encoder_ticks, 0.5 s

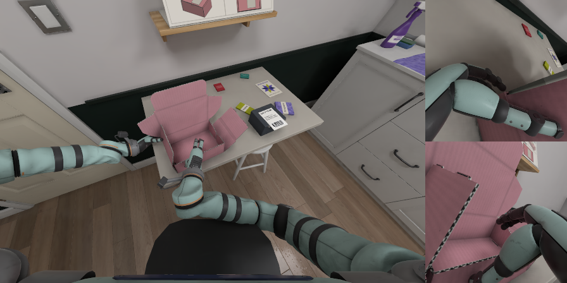R joints 32 2 -66 108 -11 -114 134, 416 81 843, 60 27 -75, 78 -42 47, 81, tips 11 -8 102, 18 89 104, 4 89 105. L joints 58 75 -89 101 40 21 126, 485 193 813, -1 -99 -15, -87 -6 49, 73, tips 50 21 92, 25 -61 105, 4 -68 106. Torso joints 206. Base. Head 0 47. Camera 159 2 1314, 55 0 -84, 0 -100 0
2415,2073,1294,3282,1920,752,3571,81,11,-8,102,18,89,104,4,89,105,2706,2898,1035,3199,2504,2287,3480,73,50,21,92,25,-61,105,4,-68,106,206,0,0,2048,2049,2583

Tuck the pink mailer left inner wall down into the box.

2417,2069,1294,3273,1915,753,3578,81,16,-6,102,18,89,104,4,90,105,2709,2897,1031,3201,2502,2288,3484,60,52,20,92,25,-61,105,1,-64,102,206,0,0,2048,2051,2583
